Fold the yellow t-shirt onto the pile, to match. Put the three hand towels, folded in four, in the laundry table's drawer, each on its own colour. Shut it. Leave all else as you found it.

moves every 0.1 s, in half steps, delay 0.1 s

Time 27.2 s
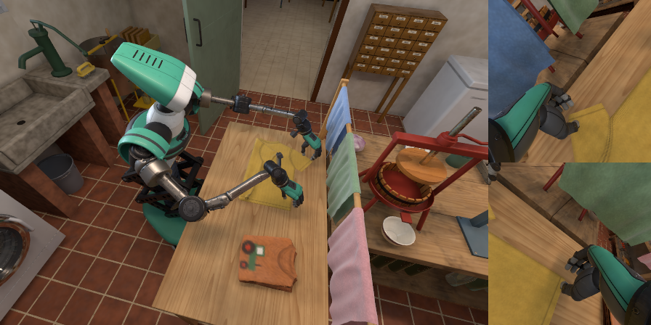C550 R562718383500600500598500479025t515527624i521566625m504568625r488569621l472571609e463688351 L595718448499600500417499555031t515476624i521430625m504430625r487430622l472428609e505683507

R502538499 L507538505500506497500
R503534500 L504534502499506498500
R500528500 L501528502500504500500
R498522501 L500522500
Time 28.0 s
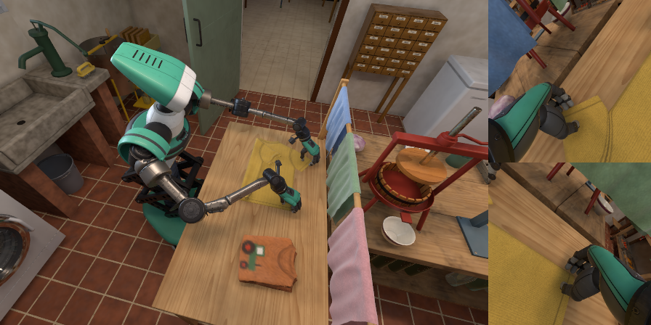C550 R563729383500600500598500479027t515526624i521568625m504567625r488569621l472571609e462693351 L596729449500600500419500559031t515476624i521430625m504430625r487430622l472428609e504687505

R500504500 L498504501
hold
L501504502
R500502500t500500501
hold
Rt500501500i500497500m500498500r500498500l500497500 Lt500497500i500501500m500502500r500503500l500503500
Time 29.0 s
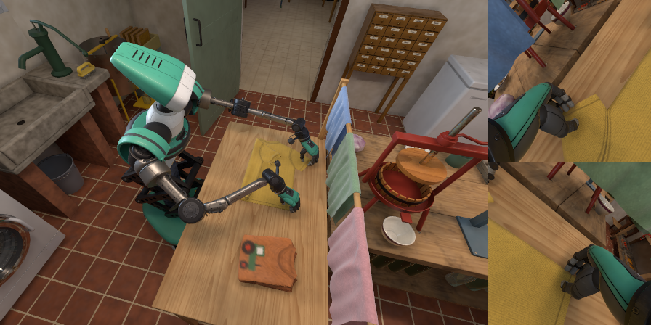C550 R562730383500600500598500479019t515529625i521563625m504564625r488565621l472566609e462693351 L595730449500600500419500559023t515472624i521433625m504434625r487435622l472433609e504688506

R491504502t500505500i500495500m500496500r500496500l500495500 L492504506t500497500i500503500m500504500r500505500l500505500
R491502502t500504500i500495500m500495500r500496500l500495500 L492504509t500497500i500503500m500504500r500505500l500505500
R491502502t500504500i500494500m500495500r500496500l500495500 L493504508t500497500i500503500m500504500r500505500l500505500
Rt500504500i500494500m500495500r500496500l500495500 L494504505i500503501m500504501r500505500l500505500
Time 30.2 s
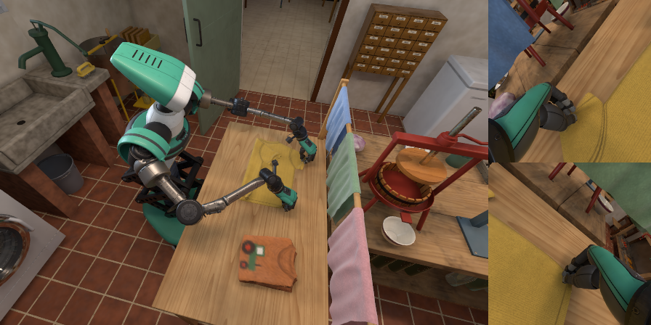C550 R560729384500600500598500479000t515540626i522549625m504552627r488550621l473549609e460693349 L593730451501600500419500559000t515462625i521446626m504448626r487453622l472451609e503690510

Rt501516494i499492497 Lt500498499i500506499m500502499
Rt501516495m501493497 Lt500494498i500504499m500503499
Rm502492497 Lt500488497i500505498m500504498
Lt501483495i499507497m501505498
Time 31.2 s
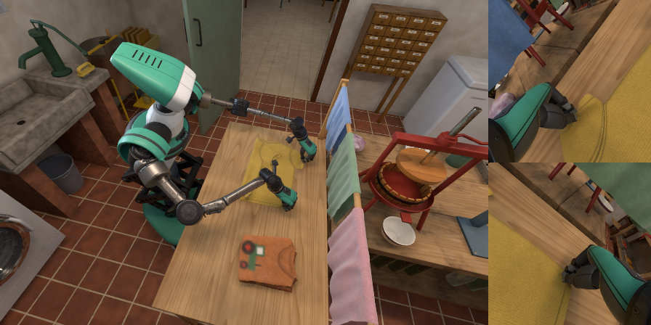C550 R560729383500600500598500479000t515541626i522548625m504551628r488547621l473549609e460693349 L593729451500600500419500559000t515462626i521449626m504451626r487453622l472451609e503690510

R496488501499500498500t504537483 L493472503t504463483i499518492
R494484502i499481491 L488466502499496498500t505464483
R493484501 L484462502498494497500i500520491
R493484501500500497500 L483464504499494496500
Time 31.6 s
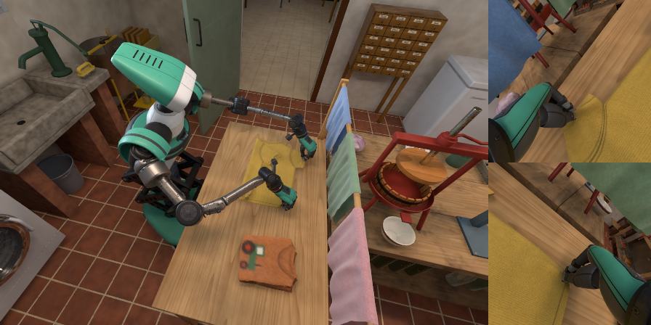C550 R559727383501600500598499479000t517541626i522549625m509552628r488547621l473549609e460693348 L592724451501600500418501557000t514458625i519447626m502451626r487453622l472451609e503690512

R491486502499500496500 L478464505499492496500e495494532
R490488503498500494500i496482491 L473464504499490496500
R487488503498500494500 L467464506499488496500
R484488502498500494500 L462468510499488496500
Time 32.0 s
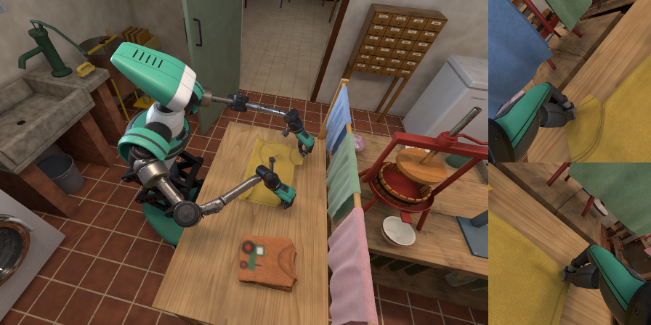C550 R557724384504600499598496479000t517542626i522549625m509552628r488547621l473549609e458692347 L587717452505600499415505552000t514457625i521447626m502451626r487453622l472451609e502689519

R488490502499500496500 L471478508498492497500
R496496501e496508498 L485488504499496498500
L497498500
hold
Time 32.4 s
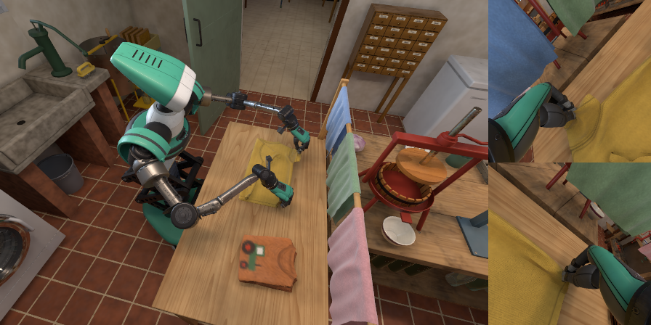C550 R555723384507600498597493479000t517542626i522549625m509552628r488547621l473549609e456693345 L582713453507600499412507547000t514457625i521447626m502451626r487453622l472451609e501690524

hold
hold
hold
hold
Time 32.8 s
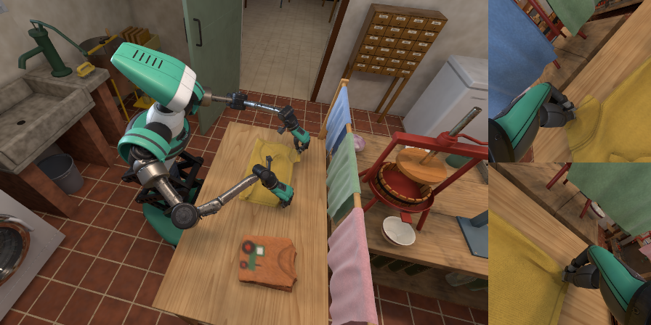C550 R555723384507600498597493479000t517542626i522549625m509552628r488547621l473549609e457693346 L582713453507600499412507547000t514456625i521447626m502451626r487453622l472451609e501690524

hold
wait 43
R498498501 L496496501
R491494502500500497500 L480488503499494496500
R485490504499500493500 L462478507498486494500
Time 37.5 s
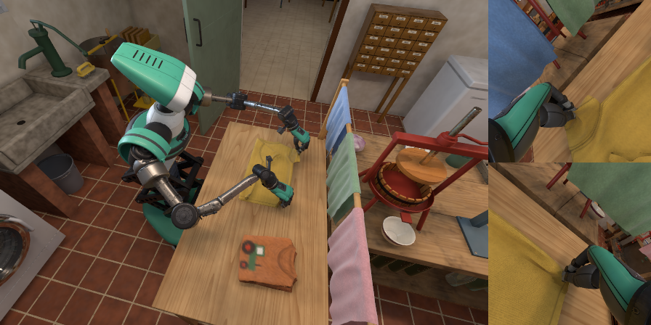C550 R555723384507600498597493479000t517542626i522549625m509552628r488547621l473549609e457693346 L582713453507600499412507547000t514456625i521447626m502450626r487453622l472451609e501690524

R481488505498500491500 L450476512497482493500
R479488506497500490500 L445478511497480490500
R480492503497500490500 L443484512497480490500
R478496505498500491500 L442488511498480491500
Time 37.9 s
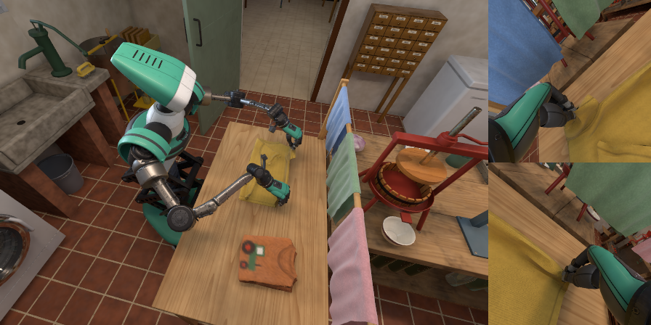C550 R552721385513599497597487479000t517542626i522549625m509552628r488547621l473549609e454694343 L573708455514599498408513537000t514456625i521447626m502450626r487453622l472451609e498692531

R478498502498500491500 L442494513498480491500e484502531
R478498505497500490500 L442500513498478491500
R478500505497500490500 L442506513498480491500
R479502506500500490500 L443510512498480491500
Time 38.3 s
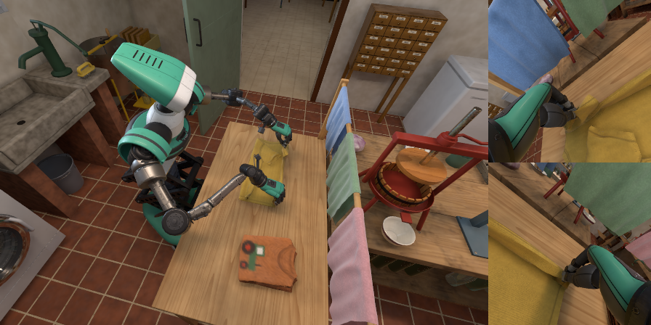C550 R548720386520598495596480479000t517541626i522549625m509552628r488547621l473549609e449695340 L562707458521598498405521523000t514456625i521447626m502450626r487453622l472451609e494693538

R483504504498500491500 L448516511498480491500
R483506504498500491500 L451520509498482494500
R483506504499500493500 L456524509498484494500
R484508502499500493500 L459526510498486494500
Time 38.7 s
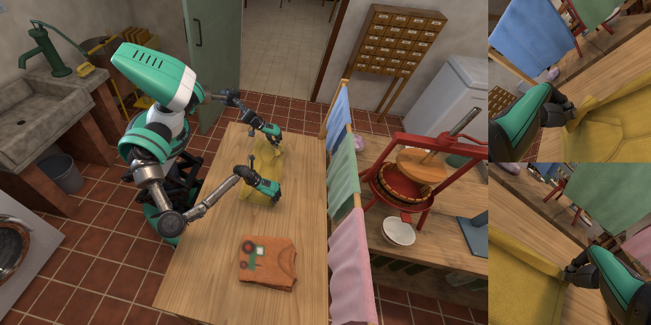C550 R544721387527596494594472479000t517541626i522549625m509552628r488547621l473549609e445696338 L550710460528596500404528508000t514456625i521447626m502451626r487453622l472451609e490696541

R487508503498500494500 L463530509501488494500
R490510503499500496500 L468532505499488496500
R491510502499500496500 L475532504499490496500
R491510502499500496500 L478532505500492497500e491510505
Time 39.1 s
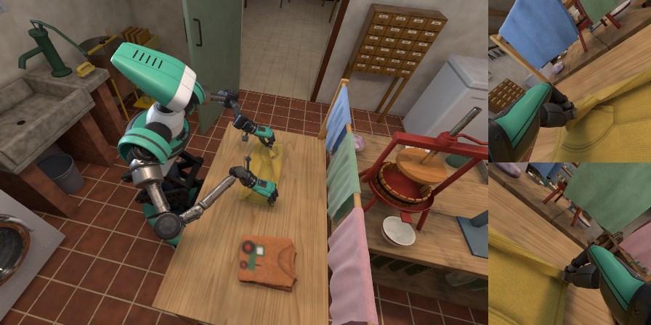C550 R542723387531595493593468480000t517541626i522549625m509552628r488547621l473549609e442697337 L543716462532595501405532499000t514456625i521447626m502451626r487453622l472451609e487700543

R491510502 L483532504500494497500e493506503
R493510501499500498500 L486530501500494497500
R497510500 L488528502
R498508501 L491524502500498500500
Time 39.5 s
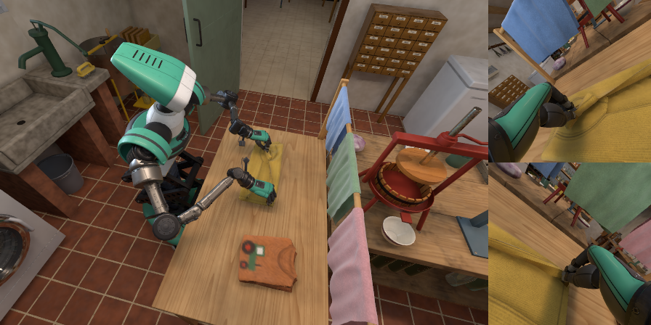C550 R540725387533594492592466480000t517541626i522549625m509552628r488547621l473549609e440698336 L540723462534594502406534495000t514456625i521447626m502451626r487453622l472451609e486702543

R498504501 L496516501
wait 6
R500500500
hold
hold
hold
hold
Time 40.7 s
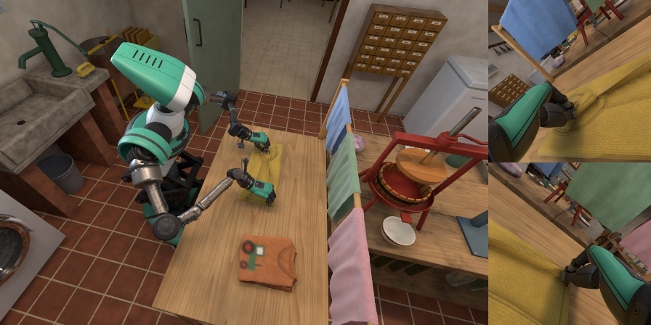C550 R540726388533594492592466480000t517541626i522549625m509552628r488547621l473549609e440698336 L539725462534594503406534494000t514456625i521447626m502451626r487453622l472451609e485703544

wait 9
R497500500501500504500t501531486i497485493m496488493r499502501l499502500 L497500500499500506500t504473487i498517493m502508496r500498500l499498500
R496502501503500510500t499513494i499500499m496499496r499508501l498508501 L494502499499500511500t502491495i499501499m502497499r499490501l499493501
R494502502504500515500t499492499i500514501m498512498r499517501l498516501 L493502501498498517500t501512499i500490499m501484500r500485500l499482501
R491502502504500517500t500485499i500518500m500517498r500519500l500517500 L490504500498500517500t502518500i501486500m501483500r500484500l500480500
R488502502504500517500t500482499i500516500m500517499r501514500 L489502499498500517500t501522500i501484499m501484499r501490499
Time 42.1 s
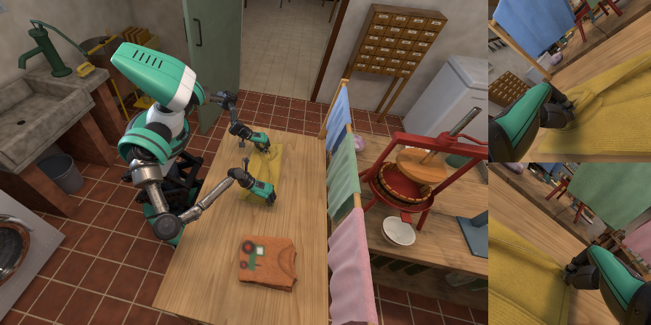C550 R539727388527596494594472480000t515543625i522553626m504555626r487555622l471557610e441697337 L538726462527596502404527494000t514457623i520443627m503445626r487444622l471444610e485703543

R488502502502500516500t500486500i499515499m499508500r501508499l501507499 L486502498500500516500t500513501i500490500m501492500r501491500l501493499
R487500503502500512500t500493500i498511499m500502500l501505500 L484498500499500511500t500505500i500497499
R484498505501500507500 L482498499501500507500r500496500l501499500
R481500505501500504500 L476500499499500506500t500499500
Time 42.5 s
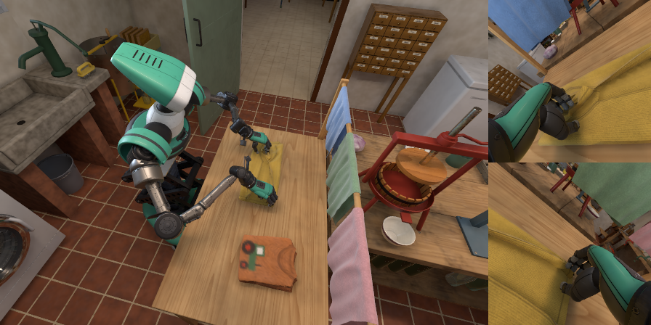C550 R537727388517599496596483479032t515525624i521572625m504570625r488570621l472570609e443696337 L535726462517598501402517493032t515477624i521430626m504430625r488431622l472429609e485703542

R480500503501500504500i500501500 L473500498499500506500
R480500503502500506500i500498500 L472500500499500506500
R478498505502500506500t500501500i501495501 L472498500501500504500
R478498505501500504500i501495501 L472498500501500504500
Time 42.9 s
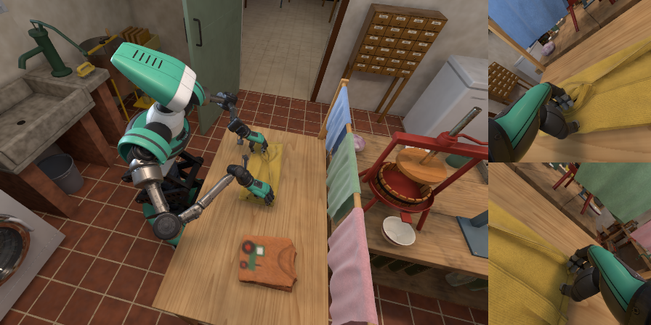C550 R532727389513599497597486479034t515524624i520575624m504570625r488570621l472572610e442696336 L529726462513599501401513493030t515476624i521431625m504430626r488430622l473428609e485704542

R481498505501500504500i501496501 L474498500499500506500
R485498504501500504500 L478500502499500506500e500496503
R487498503501500504500i500499500 L484498502499502506500
R491490502502500506500 L488490502499506506500
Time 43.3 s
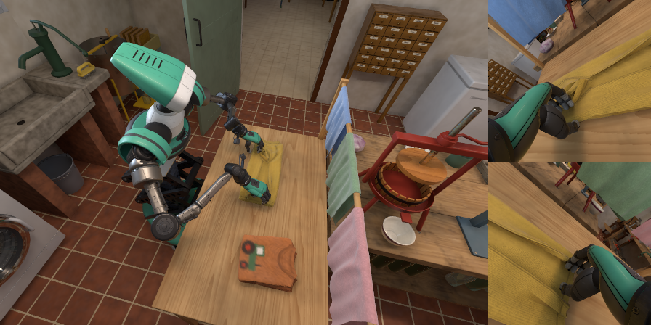C550 R528727390510599498597490479030t515524624i521570626m504570625r488570621l472572610e441695335 L524726462510599501401510493030t515476624i521431625m504430626r488430622l473428609e485704542

R494478502501500507500 L493478501499510506500
R496460501501500507500 L494464499501512507500
R496448501501500507500 L496452501501514507500
R497440500502500506500 L496446501501514507500
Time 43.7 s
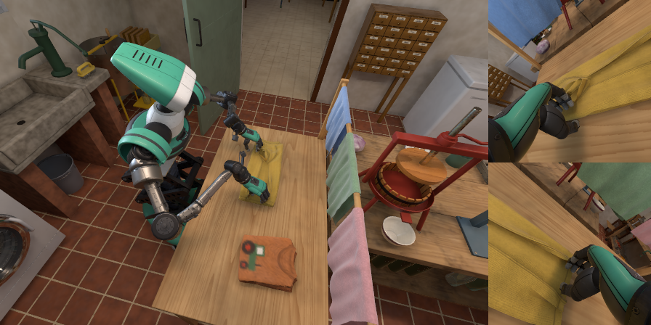C550 R527724391506600498597494479030t515524624i521569625m504570625r488570621l472572610e442694335 L522724462507600500400507498030t515476624i521431625m504430626r488430622l473428609e485702543

R497440500502500506500 L497444502501514504500
R497448500502500506500 L498452501499514506500
R498460501499500506500 L498462501499512506500
R500478500 L500478500501508504500
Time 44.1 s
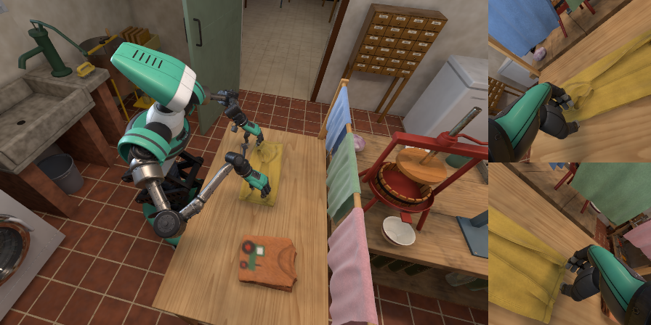C550 R526711391502600500598498479030t515524624i521569625m504570625r488570621l472572610e445689336 L521712463502600500400502509030t515476624i521431625m504430626r488430622l473428609e488699543

R500490500
hold
hold
hold
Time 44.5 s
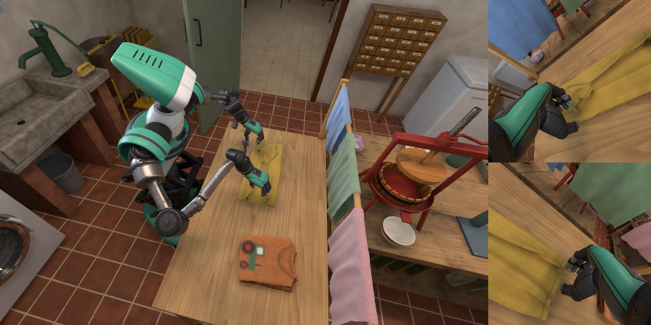C550 R526708391500600499598500479030t515524624i521569625m504570625r488570621l472572610e447688336 L521709463500600500401500513030t515476624i521431625m504430626r488430622l473428609e489698543

R500502503503500500500
R498506507507498502500
R496510514511496504500
R493512523517494505500
R491516533522494505500
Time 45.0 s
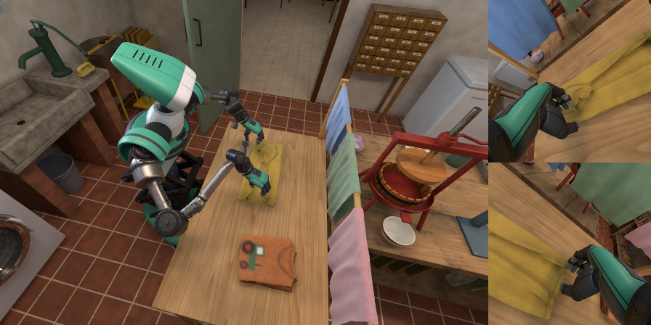C550 R526710392499600504598502480030t515524624i521569625m504570625r488570621l472572610e446689336 L521709462500600500401500513030t515476624i521431625m504430626r488430622l473428609e488698543

R487518541531492506500e485506494
R485518548537492508500e483504491
R480516555544494511500e480506491
R476512560550496511500e478510492
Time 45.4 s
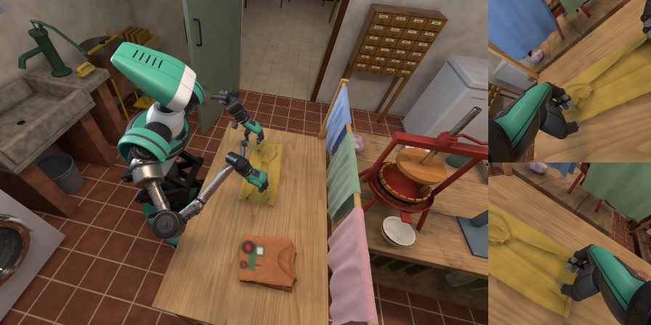C550 R523713401493597523599510486030t515524624i521569625m504570625r488570621l472572610e444691335 L521709462500600500401500513030t515476624i521431625m504430626r488430622l473428609e488698543

R474502564557498513500e475508492
R474494567565500517500e474508490
R474480564572504519500e471508490
R479468557577510523500e468510489
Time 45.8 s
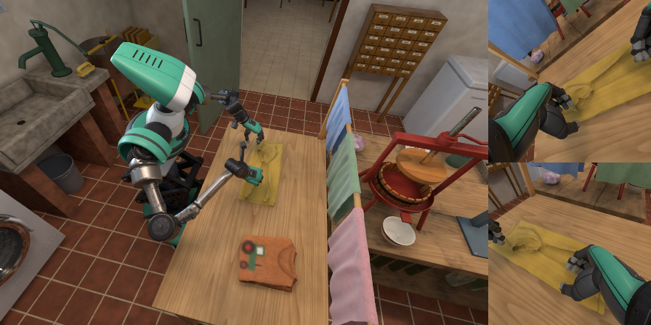C550 R518714415484580558597523495030t515524624i521569625m504570625r488570621l472572610e439692334 L521709463500600500401500513030t515476624i521431625m504430626r488430622l473428609e488698543

R489452547581518525500e466508489
R499442531585526529500e464508490
R512434511590532533500e463506489
R528432488593540536500e460504488
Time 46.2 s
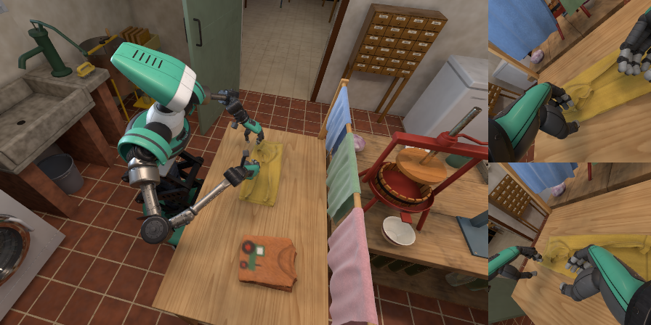C550 R515705426482541589593538501030t515524624i521569625m504570625r488570621l472572610e433694332 L521709462500600500401500513030t515476624i521431625m504430626r488430622l473428609e488698543

R546438458594548540500e461504490
R559442433593554543500e463502492
R567448411596556549500e469502494
R568442402601554553500e478504497
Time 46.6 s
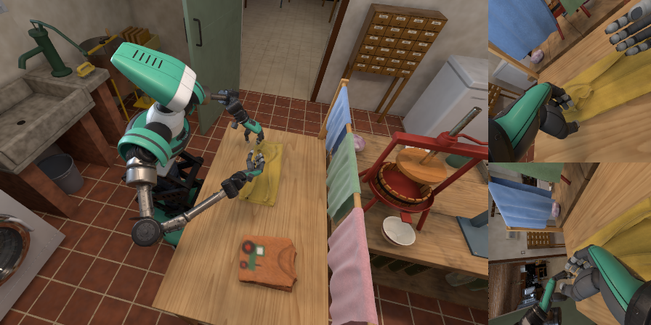C550 R525688420514470594579561508030t515524624i521569625m504570625r488570621l472572610e425695329 L521709462500600500401500513030t515476624i521431625m504430626r488430622l473428609e488698543

R564436400609548553500
R556426409618538554500
R546426423625528554500e515516509
R534434434629520553500
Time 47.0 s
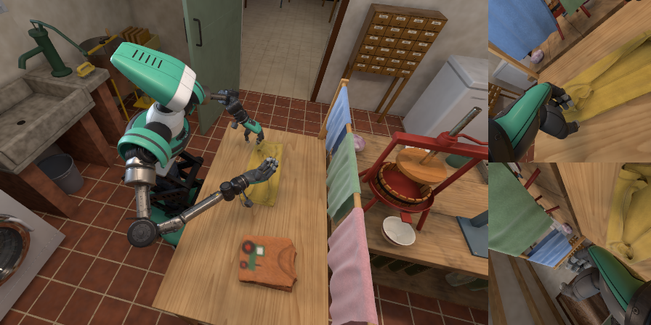C550 R539674398559430541559572537030t515524624i521569625m504570625r488570621l472572610e423695329 L521709462500600500401500513030t515476624i521431625m504430626r488430622l473428609e488698543

R524460447629512556500
R513476462626506555500
R504496479622502556500
R493512498616498558500e521522517
